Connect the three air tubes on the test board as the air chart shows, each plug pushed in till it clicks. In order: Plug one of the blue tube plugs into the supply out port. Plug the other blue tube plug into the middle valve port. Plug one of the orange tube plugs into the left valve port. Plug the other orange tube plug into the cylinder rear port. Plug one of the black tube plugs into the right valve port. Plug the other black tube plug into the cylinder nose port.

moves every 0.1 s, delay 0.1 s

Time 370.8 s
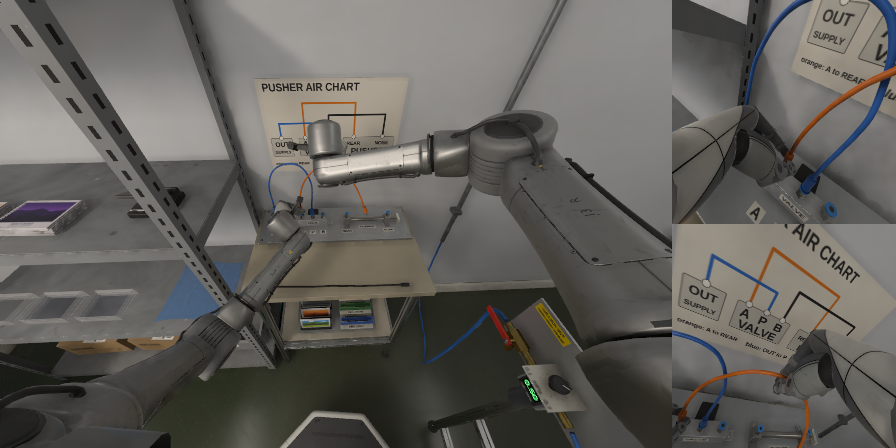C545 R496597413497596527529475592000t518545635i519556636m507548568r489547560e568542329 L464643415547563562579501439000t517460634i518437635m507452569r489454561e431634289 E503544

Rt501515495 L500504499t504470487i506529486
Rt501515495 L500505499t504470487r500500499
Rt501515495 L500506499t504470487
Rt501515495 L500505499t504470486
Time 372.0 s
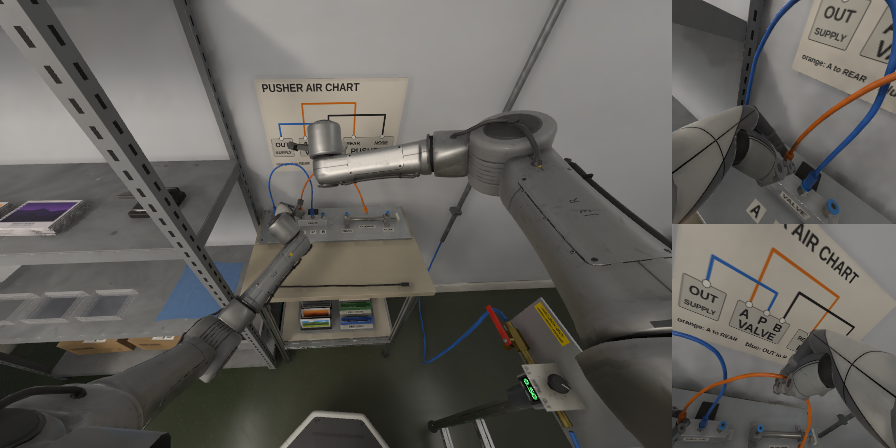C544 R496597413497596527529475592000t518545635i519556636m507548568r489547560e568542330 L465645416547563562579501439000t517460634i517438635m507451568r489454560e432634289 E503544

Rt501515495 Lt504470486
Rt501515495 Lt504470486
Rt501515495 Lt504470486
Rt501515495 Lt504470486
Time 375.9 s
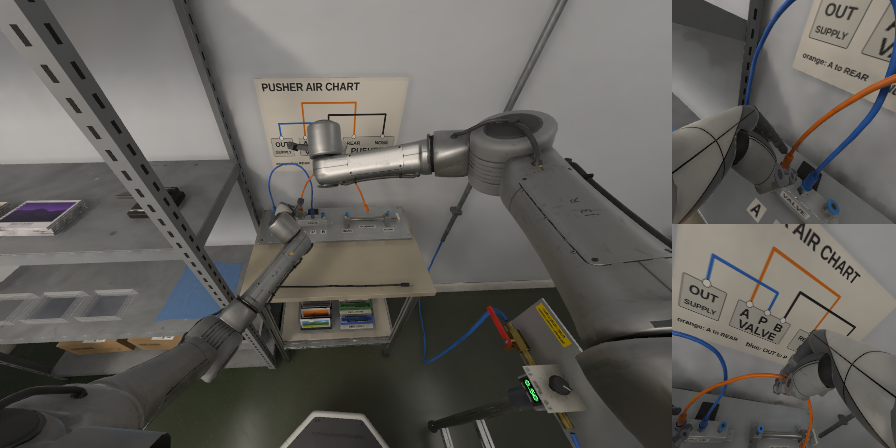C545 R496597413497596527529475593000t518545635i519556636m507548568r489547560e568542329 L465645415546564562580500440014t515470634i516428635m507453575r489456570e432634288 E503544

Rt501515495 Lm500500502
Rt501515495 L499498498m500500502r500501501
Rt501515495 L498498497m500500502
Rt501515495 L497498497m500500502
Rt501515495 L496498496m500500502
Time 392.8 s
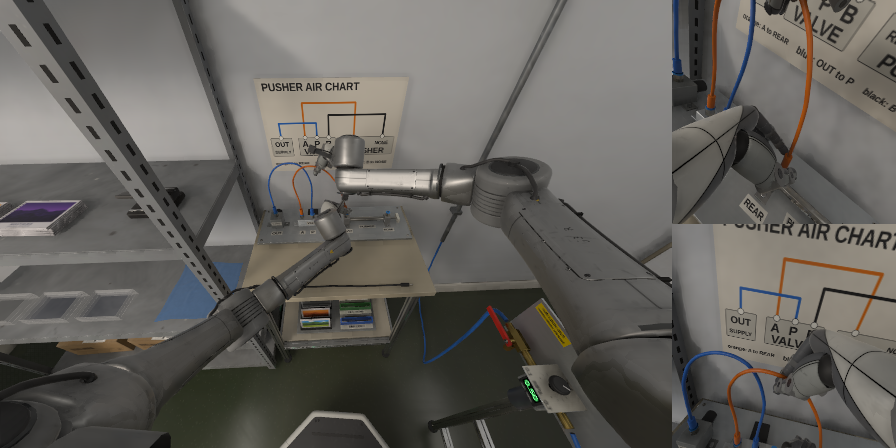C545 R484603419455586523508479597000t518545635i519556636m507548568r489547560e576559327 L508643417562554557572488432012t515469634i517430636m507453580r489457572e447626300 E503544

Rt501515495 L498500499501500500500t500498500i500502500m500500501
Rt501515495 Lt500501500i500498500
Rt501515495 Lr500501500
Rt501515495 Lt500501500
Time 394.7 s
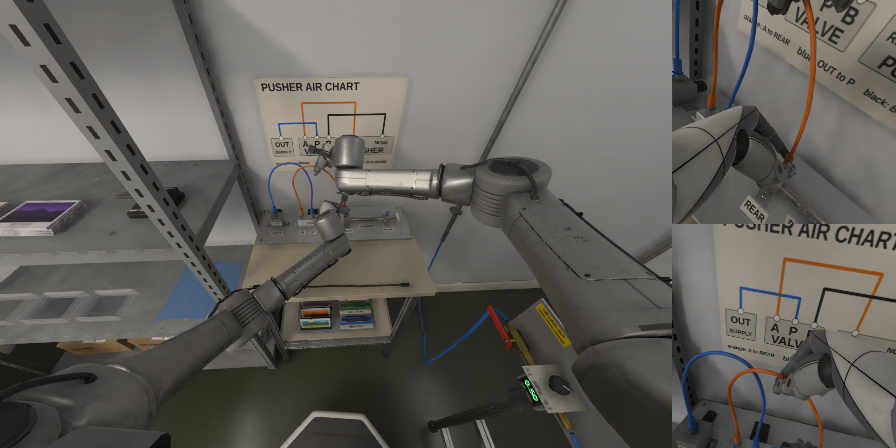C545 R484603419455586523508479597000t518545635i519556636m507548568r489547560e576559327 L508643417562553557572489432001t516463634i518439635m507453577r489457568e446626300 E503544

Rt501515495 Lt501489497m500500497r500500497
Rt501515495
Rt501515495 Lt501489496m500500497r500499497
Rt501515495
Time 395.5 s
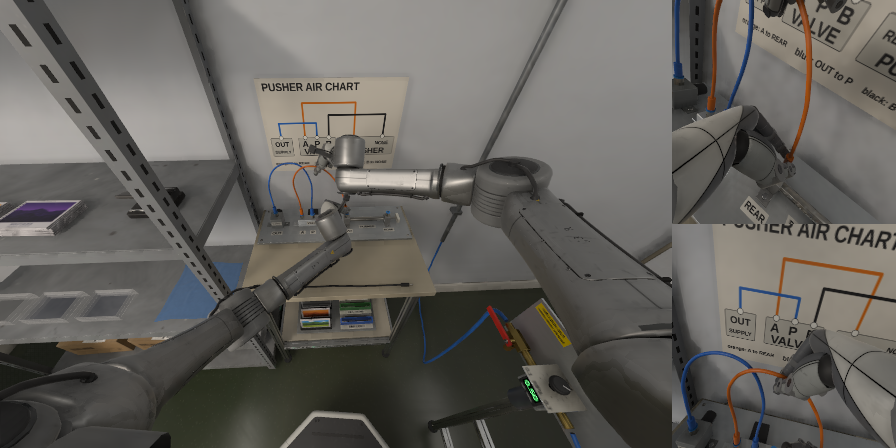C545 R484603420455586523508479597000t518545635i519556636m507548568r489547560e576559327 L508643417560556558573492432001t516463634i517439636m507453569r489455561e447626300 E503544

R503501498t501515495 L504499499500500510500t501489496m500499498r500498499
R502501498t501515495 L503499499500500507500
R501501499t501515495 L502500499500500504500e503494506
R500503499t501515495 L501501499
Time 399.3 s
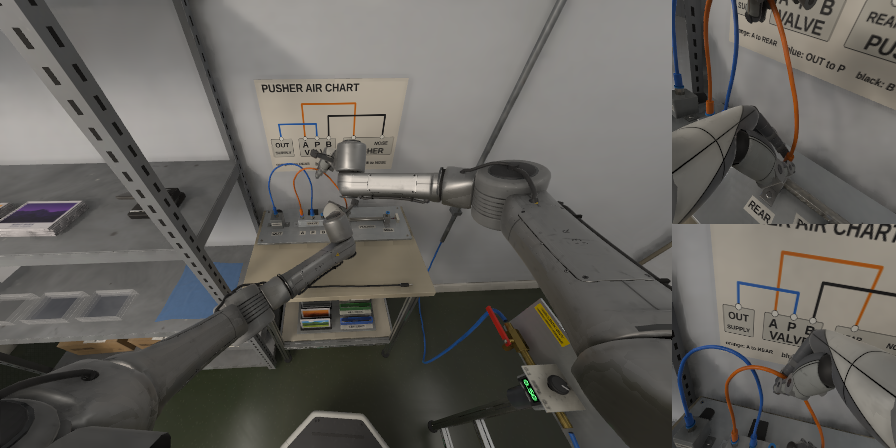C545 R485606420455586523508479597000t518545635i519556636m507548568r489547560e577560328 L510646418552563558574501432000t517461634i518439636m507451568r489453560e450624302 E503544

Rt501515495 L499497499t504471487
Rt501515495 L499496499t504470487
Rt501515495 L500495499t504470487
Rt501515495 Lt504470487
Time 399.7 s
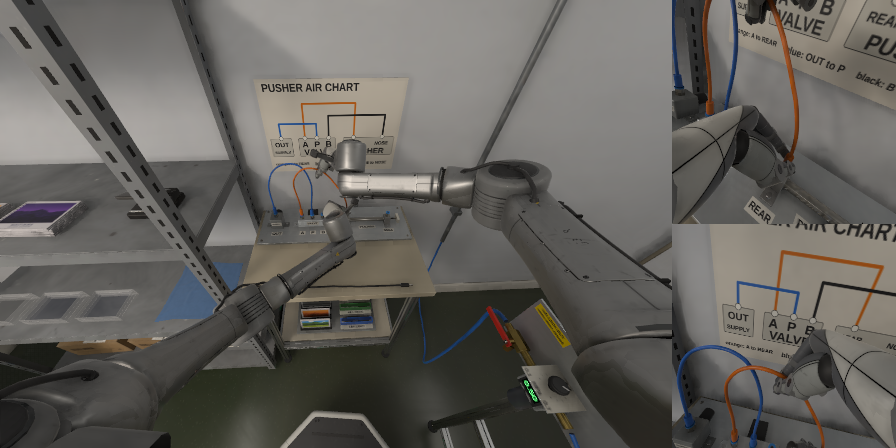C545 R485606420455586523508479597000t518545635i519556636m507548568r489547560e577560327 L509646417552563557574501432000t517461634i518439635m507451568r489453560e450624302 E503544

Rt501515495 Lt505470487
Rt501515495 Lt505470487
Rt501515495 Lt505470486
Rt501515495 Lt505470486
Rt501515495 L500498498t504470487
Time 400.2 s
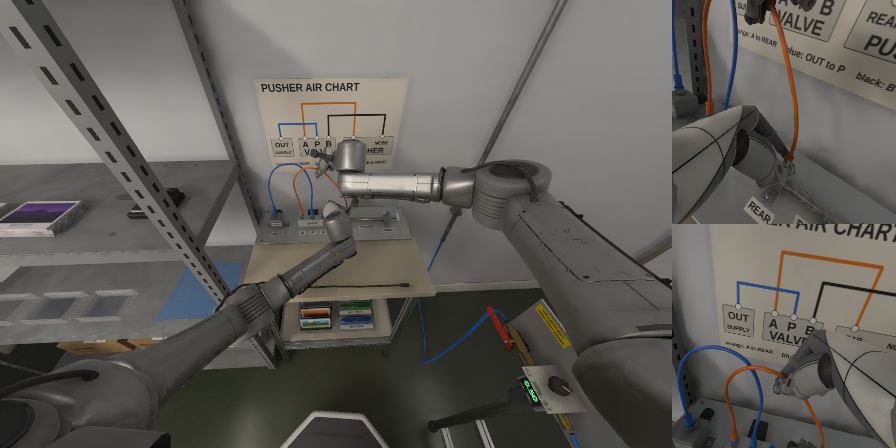C545 R485606419455586523508479597000t518545635i519556636m507548568r489547560e577560327 L510646417552563557574501432000t517461634i518439635m507451568r489453560e450624301 E503544

Rt501515495 Lt504470487
Rt501515495 Lt504470487
Rt501515495 Lt504470487
Rt501515495 Lt504470487
Rt501515495 Lt504470487
R500498498t501514495i501486494 Lt503480493i504521491
Rt500503498i500496498m500499504r500498503 Lt501495499i501505499
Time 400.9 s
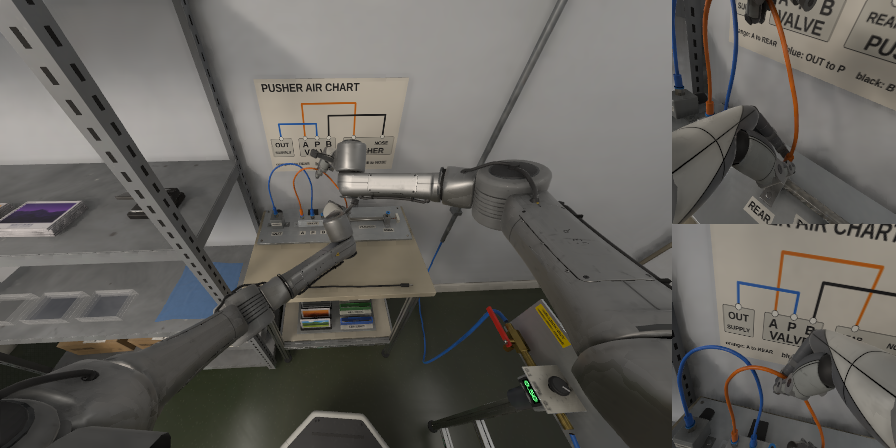C545 R485606419455586523508479597000t518545635i519556636m507548568r489547560e577560327 L510646417552563558574501432000t517461634i518439636m507451568r489453560e450624301 E503544

Rt498488499i498512500m500500507r500499505 Lt500501500i498499500
Rt497480499i498519501m500499511r500496508 L499498499
Ri498519500m500499508r500497508 Lt500501499i498499499
Rt498488500r500499506
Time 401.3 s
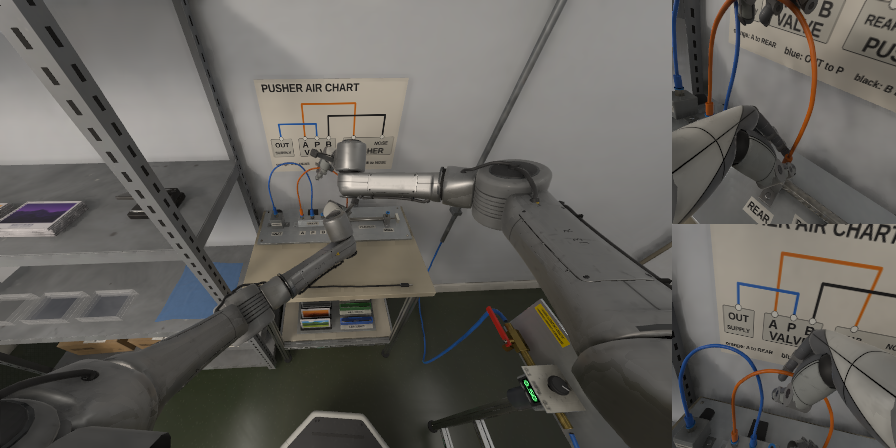C545 R485606420455586523508479597010t515532635i517570636m507547577r489544567e577560327 L510646417552563558574501432003t516463634i519437636m507451568r489453560e450624302 E503544

Rm500500502 Lt500503500i499497500
Lt499507500i498492499m500501505r500502504
Lt499510501i498490500m500501504r500503507
Lt499506500m500501508r500502508
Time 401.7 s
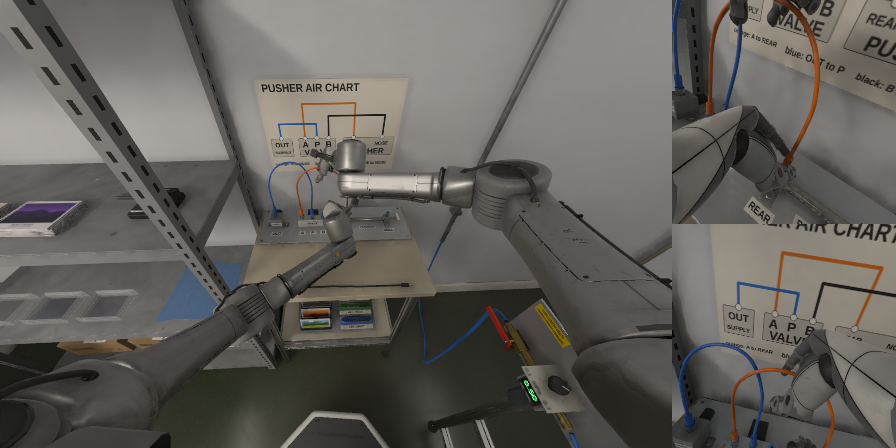C545 R485606420455586523508479597021t514524635i516577636m507547580r489544571e577560327 L510646417552563558574501432010t515468634i517432635m507452570r489454562e450624302 E503544

Lm499500505r500501506
Lm499499504r500501504
Lm500500502r500501503
Li500501500m500500502
R500498498 Lm500500502
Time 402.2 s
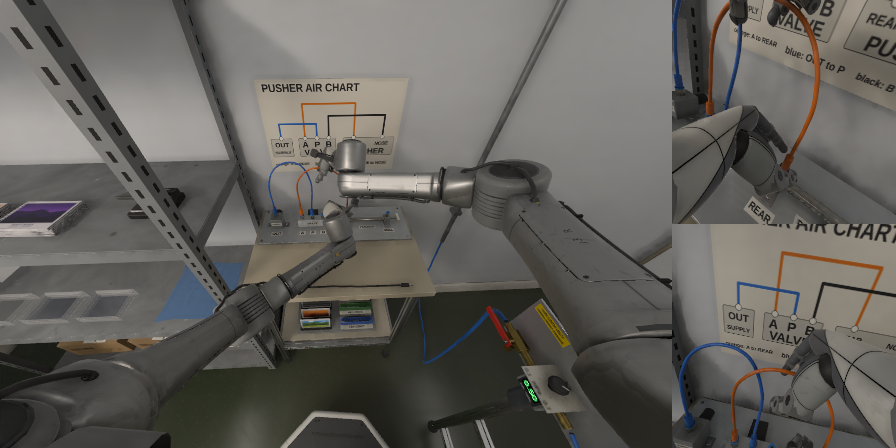C545 R485606420455586523508479597022t514524635i516577636m507547580r489544571e577560327 L510646417552563558574501432017t515472634i517426636m507453577r489457571e450624302 E503544

R502495498 L499499499m500500502
R504490498 L498499498m500500502
R506486497 L497499498m500500502
R507483496 L497498497
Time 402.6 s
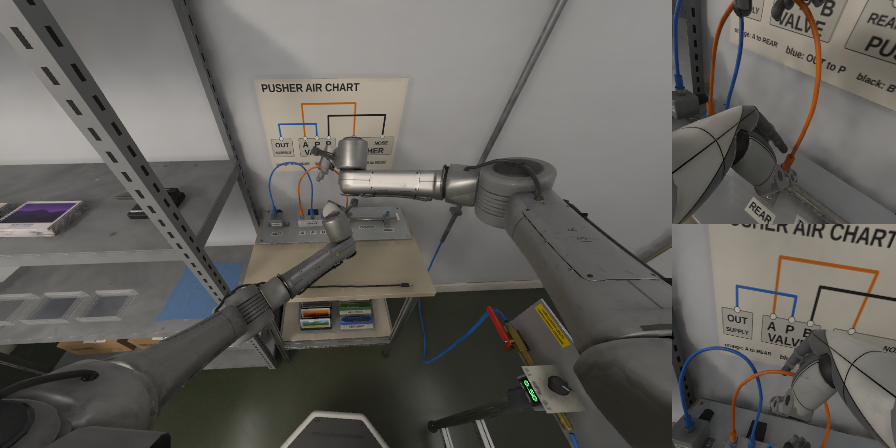C545 R487603419455586523508479597022t514524635i516577636m507547580r489544571e578559327 L509646417552563558574501432017t515473634i517426636m507453579r489457571e449624302 E503544

R509481496 L496498496
R509481495 L495498494
R510482494 L495499493
R508484492e508486499 L495498492
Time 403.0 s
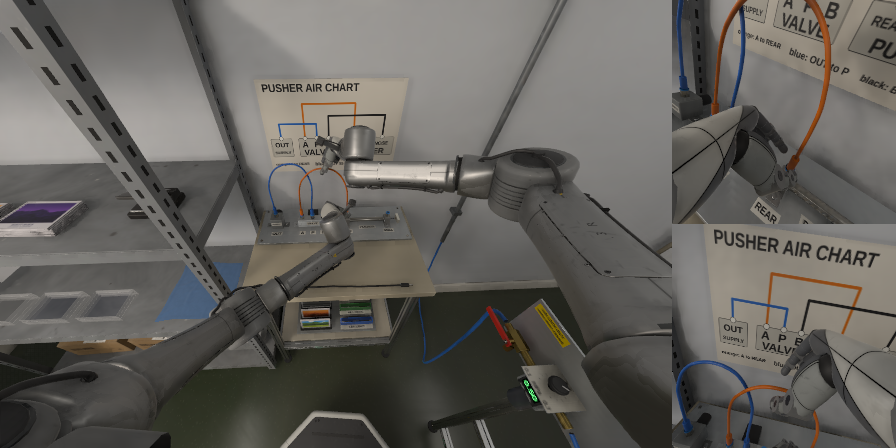C545 R490596418455586523508478597022t514524635i516577636m507547580r489544571e582555326 L507646416552563558574501432017t515473634i517426636m507453580r489457571e448625301 E503544

R507487491 L494498490
R505491490 L494497489
R503494487 L494494487e486500500
R502496484 L494492485e481498502
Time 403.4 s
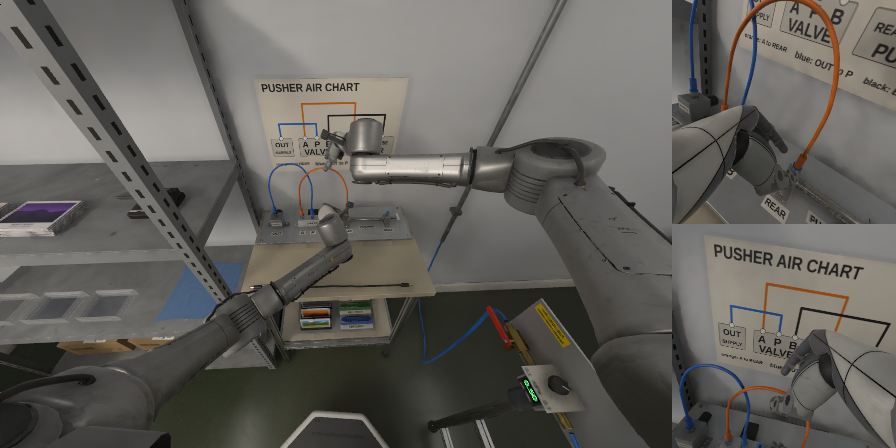C545 R493591415455586523508478597022t514524635i516577636m507547580r489544571e587550325 L505645412552563558574501433017t515473634i517426636m507453580r489457571e445628298 E503544

R502498482 L493490483
R501499481 L494489482
R501499482 L496489483
R500499484 L497490484e492502497
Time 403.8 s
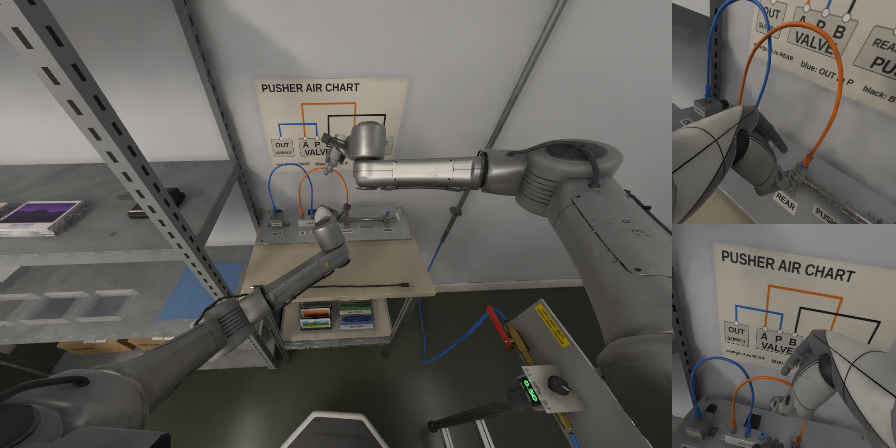C545 R494591408455586523509478597022t514524635i516577636m507547580r489544571e591550324 L503641405552563558574501433017t515473634i517426636m507453580r489457571e438629296 E503544

R499499487 L497492488
R499499490 L497494492
L498496495
hold
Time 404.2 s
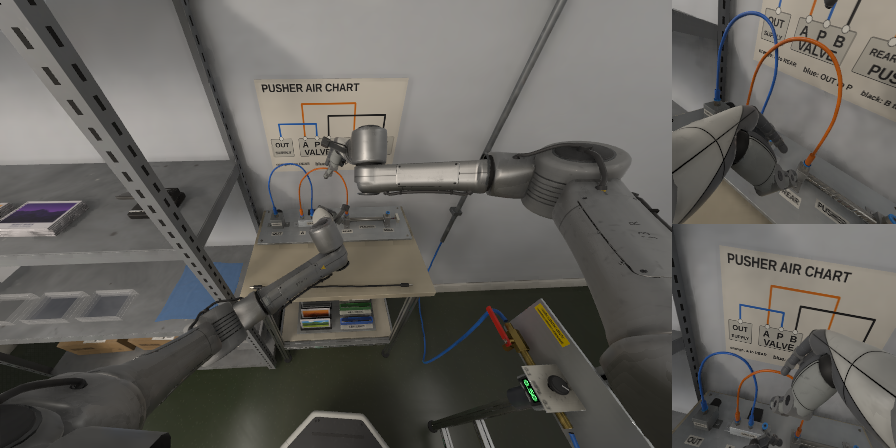C545 R494591403455586523508478597022t514524635i516577636m507547580r489544571e594550323 L501638401552563558574501433017t515473634i517426636m507453580r489457571e435630294 E503544

hold
hold
B494500500
B481500500
B465500500
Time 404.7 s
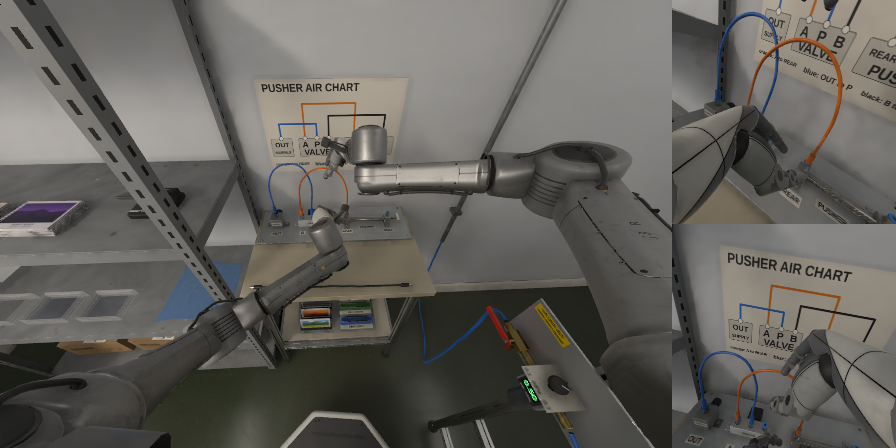C545 R494591403455586523508479597022t514524635i516577636m507547580r489544571e594550322 L501638401552563558574501432017t515473634i517426636m507453580r489457571e434630293 E503544

L500495493 B454500500
B448500500
R500498497 B450500500
B460500501
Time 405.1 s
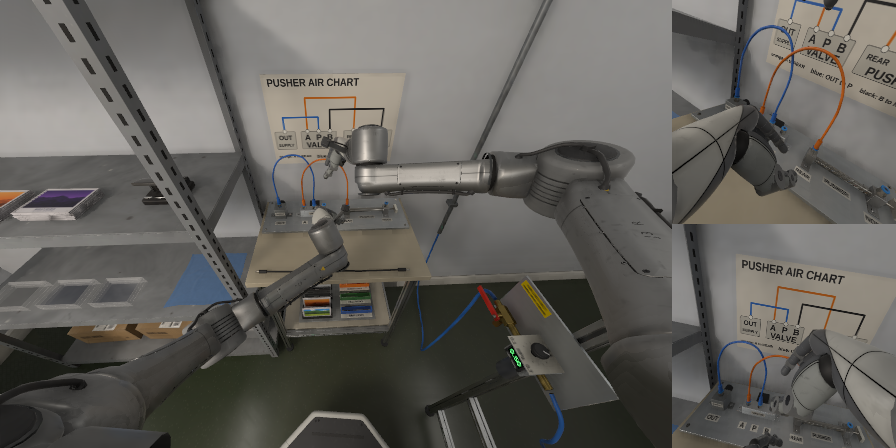C545 R494590402455586523508478597022t514524635i516577636m507547580r489544571e594550323 L501638400552563558574501432017t515473634i517426636m507453580r489457571e434631294 E503544

L500503505 B475500501
hold
hold
hold
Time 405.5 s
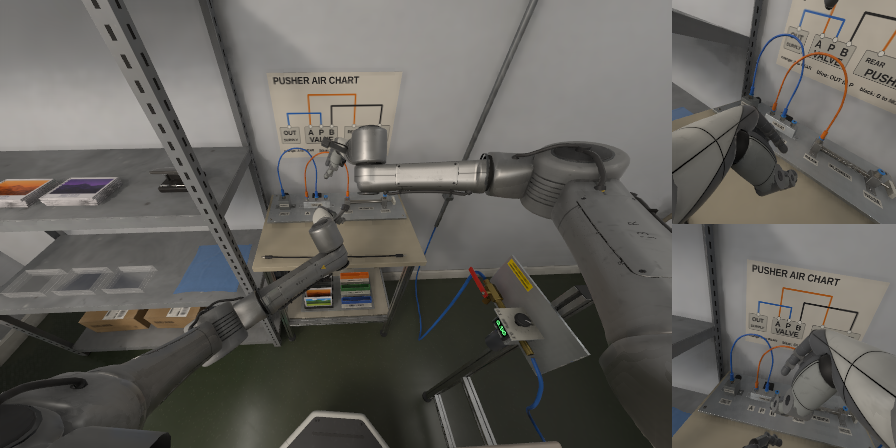C544 R494590404455586523508478597022t514524635i516577636m507547580r489544571e594551326 L502638402552563558574501432017t515473634i517426636m507453580r489457571e435630297 E503544

hold
hold
hold
hold
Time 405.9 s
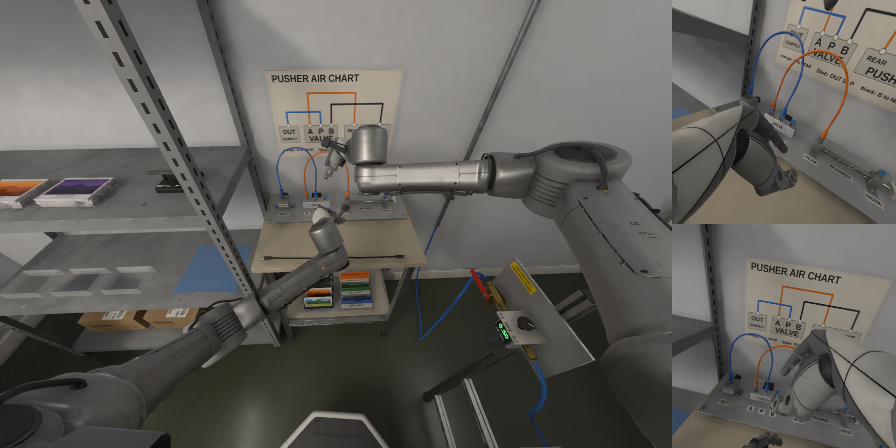C545 R494591403455586523508479597022t514524635i516577636m507547580r489544571e594550322 L501638400552563558574501432017t515473634i517426636m507453580r489457571e435630293 E503544

hold
hold
hold
hold
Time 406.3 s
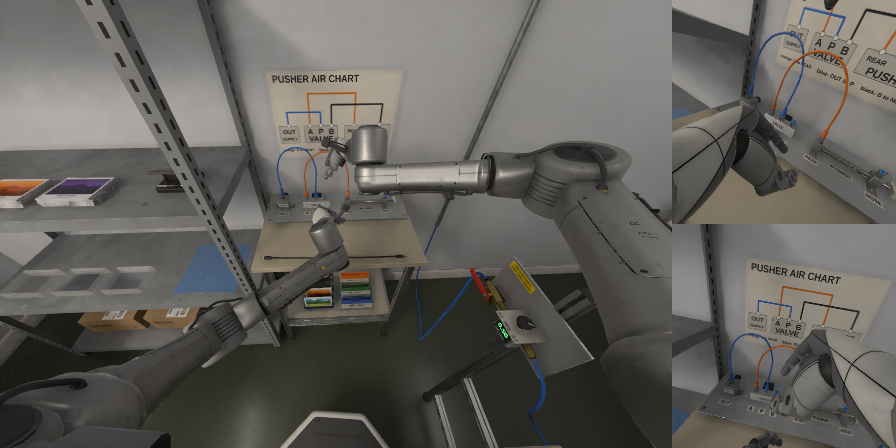C545 R494591403455586523508479597022t514524635i516577636m507547580r489544571e594550323 L501638401552563558574501432017t515473634i517426636m507453580r489457571e435630294 E503544

Lt499502501i499496501
Lt498512502i499485502
Lt496524502i499472501
Lt495530499i500470498
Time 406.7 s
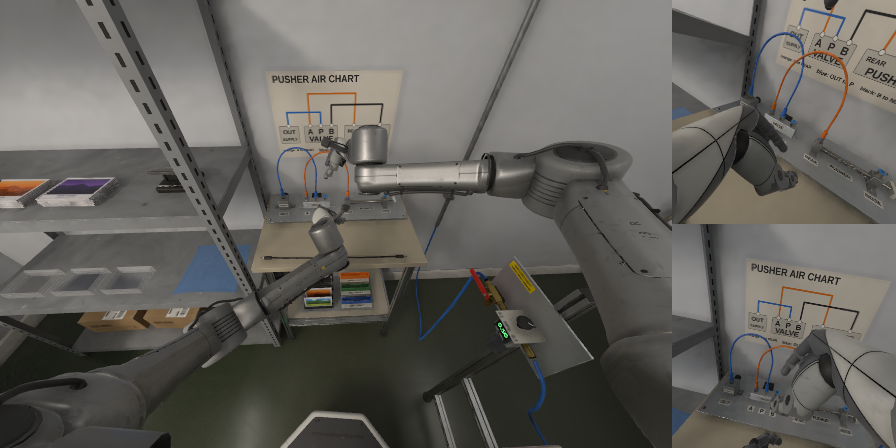C545 R494591403455586523508479597022t514524635i516577636m507547580r489544571e594550323 L501638401552563558574501432023t514476635i516421637m507453580r489457571e435630294 E503544

Lt496525497i501477496
Lt498515497
hold
Li500499500
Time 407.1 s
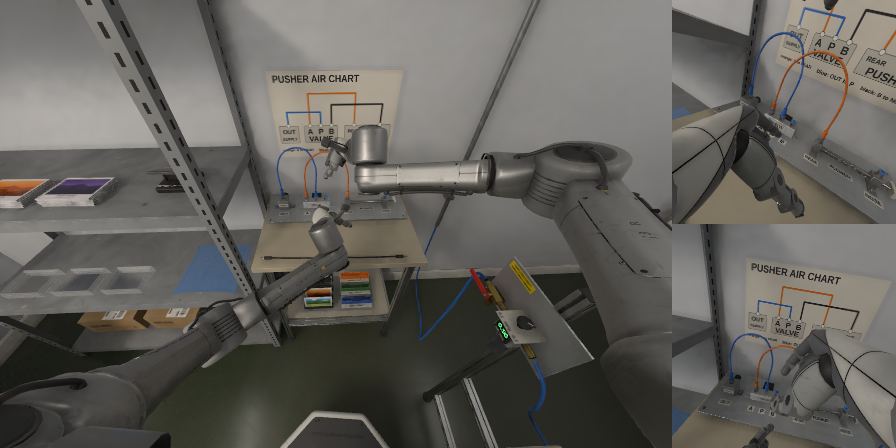C545 R494591403455586523508479597022t514524635i516577636m507547580r489544571e594550323 L501638401552563558574501432071t509508634i516389634m507453580r489457571e435630294 E503544

hold
hold
R500501498t501504500i500499500 L496499498499501501500t501497501i500501501
R501502496t501506500i500495500 L492499496499503503500t501493501i500504501
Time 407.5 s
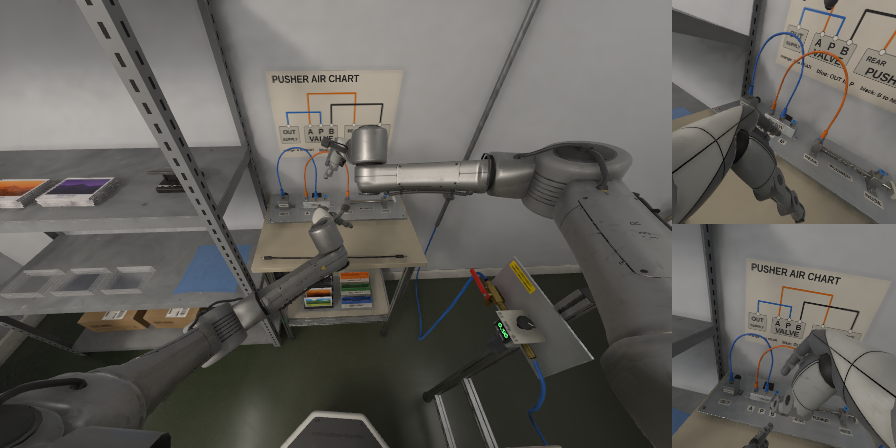C545 R494591403455586523508479597022t514524635i516577636m507547580r489544571e594550323 L501638401552563558574501432074t509510633i516388634m507453580r489457571e435630294 E503544

R501504495500500499500 L489499494498504504500t502490501i500507501
R501506495t500503499i500497499 L486499493498504505500t502490500i500509501
R501508494499500499500t501508498i501494498m500500498r500500499 L484498493497505506500t502490499i500510500
R501509493t500501500i500498500m499500500r500499500 L481499493497506507500t502491497i500510499
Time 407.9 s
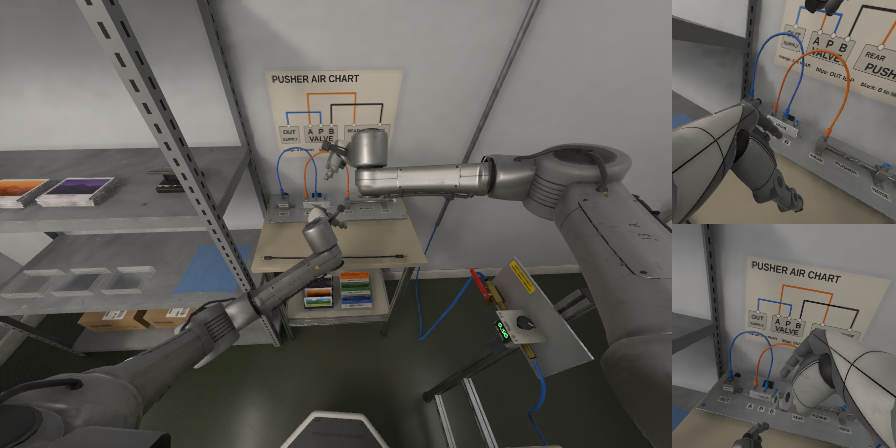C545 R494593402455587523508479597014t515530634i517573635m507547580r489544571e595551323 L497638399551567554570503429059t510500634i517396636m507453580r489457571e430630294 E503544

R502510493500500499500t500504499i500495499m500500499r500500499 L480499492496507508500t502490494i500510496e474492503
R502512492500500498500t500506499i500493499m500500497r500500497 L478500490496507508500t503490492i500510493
R502515491t499497501i499501501m500500501r500500501 L476501490496508509500t503490491i500510490
R502517490499500499500t499495501 L475502490495509510500t502490494i500510492
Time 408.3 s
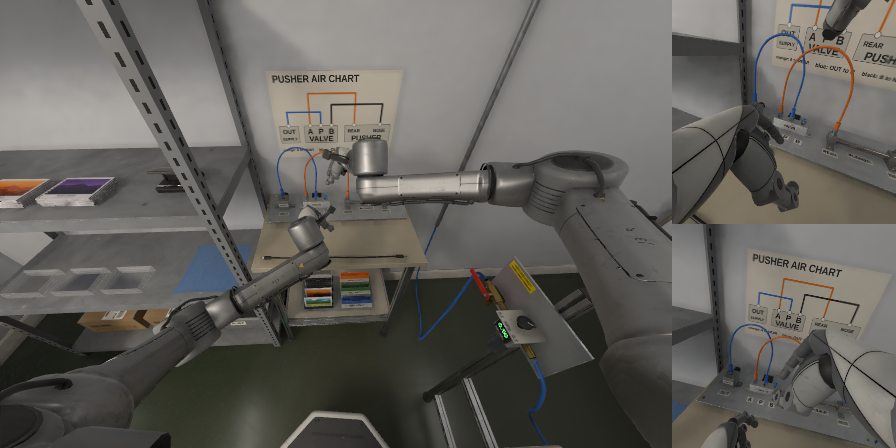C545 R495597400457587522508479597008t516534633i517568634m507547579r489543570e596554322 L490638396548574546564506423042t513488630i517408633m507453580r489457571e419628294 E503544

R503519490499500498500i499505501r500500502e501508499 L474502490495509510500t502491497i501510496e469485502
R503520489499500498500 L474502489495509510500i501510499
R503522488499500498500 L473504488495509510500i500506500
R504524488499500498500 L473505488495509511500t500498500i500506500
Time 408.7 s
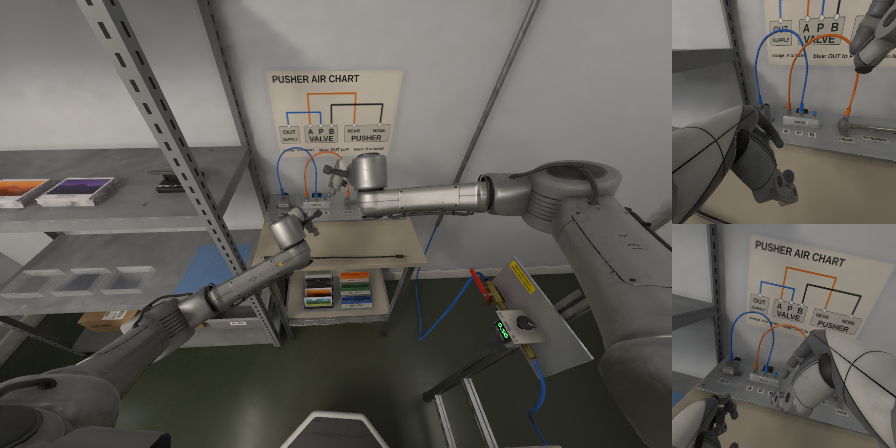C545 R496605396459589521507480598012t515530634i516571636m507547580r489543571e597558322 L479640392542583536553510415023t515476622i517422624m507453580r489457571e406623293 E503544

R504525488499500498500 L473505489495509511500t500497500
R504526488499500498500e501514498 L474504489494509510500e473480501
R504527487499500498500 L474505489494509510500t501495500
R505527487499500498500 L475506489495509510500t500497499i501504498m500500499
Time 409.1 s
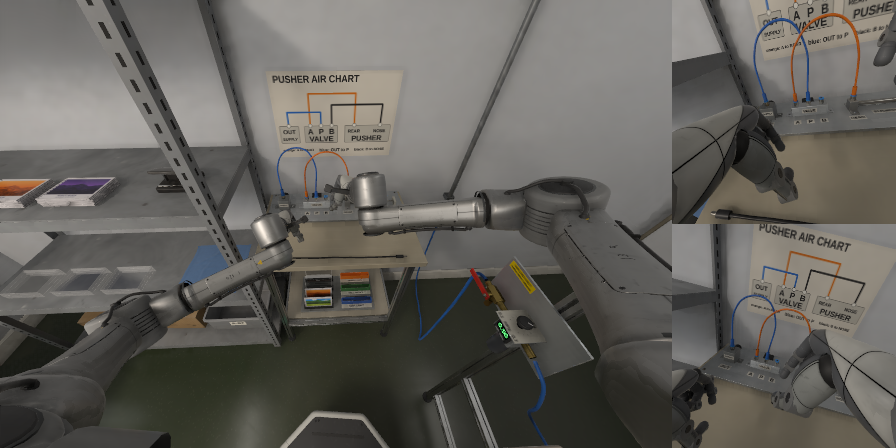C545 R498617391462590520507481598012t515530634i516571635m507547580r489543571e598565320 L467643387531592523538510408016t516473622i518429624m507453580r489457571e394616292 E503544

R505529487499500498500 L476507489495509510500t500499500i500501500m499500500
R504530487499499498500e499518496 L477508489496508509500t500499500m500500501
R504532487499499498500 L479509490496508509500m500500501
R504531487499500498500 L480510491496507508500
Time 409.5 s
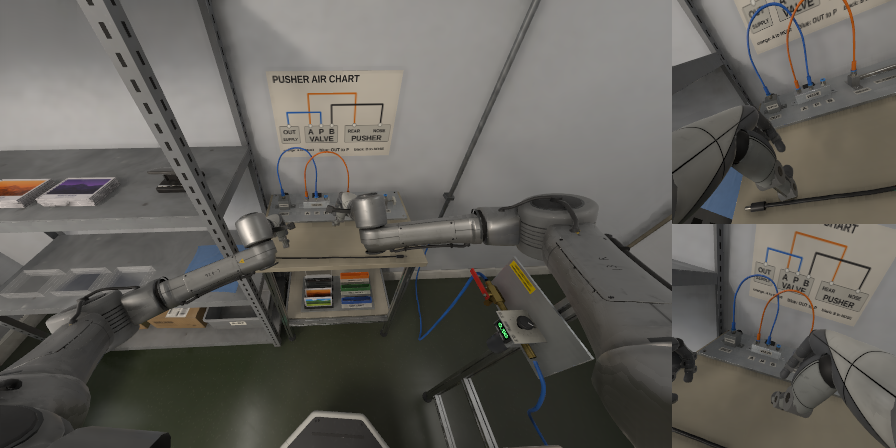C545 R500629386465592518506483598012t515530634i516571635m507547580r489543571e599572318 L456647382520597513524508403012t516470622i518430624m506453580r489457571e385610290 E503544

R505531487500500498500e498518496 L481510492496506508500
R505530488500500498500 L482511492496506507500
R505529488499500498500 L485511492497506506500e491490500
R505528489499500498500 L486510493497505506500
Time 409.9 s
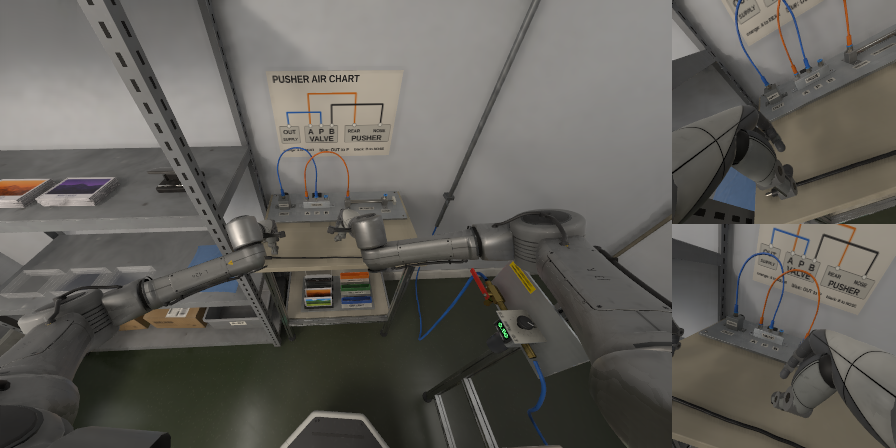C545 R502643381467593518505483598012t515530634i516571635m507547580r489543571e599580316 L448652379510599506514505401012t516469622i518429624m507453580r489457571e380605289 E503544

R504526490 L488509494497505506500
R504524491499500499500 L489509495498504505500
R503521492499500499500e497511497 L491508495498503504500
R503517493500500499500 L492507495498503503500
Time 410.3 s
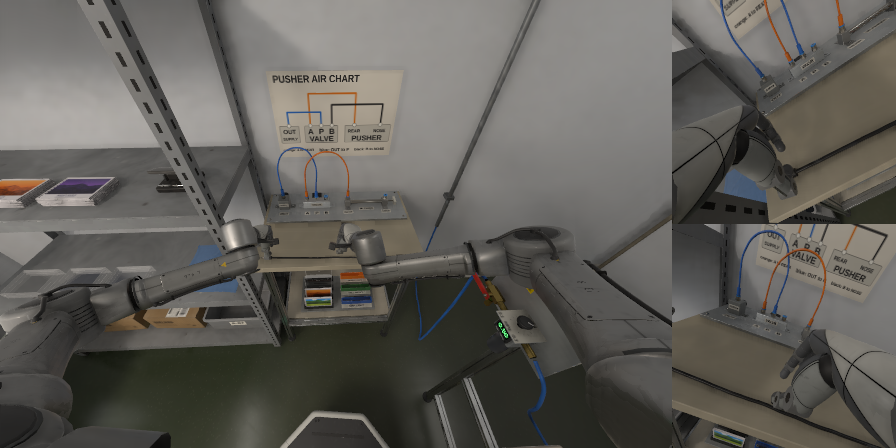C545 R503654377470594516505485599012t515530634i516571635m507547580r489543571e599587313 L442656377502600502507502400012t516469622i518429624m507453580r489457571e377602288 E503544

R502514494500500499500 L493505496499502502500
R502511495 L495503497500502502500
hold
R501501498
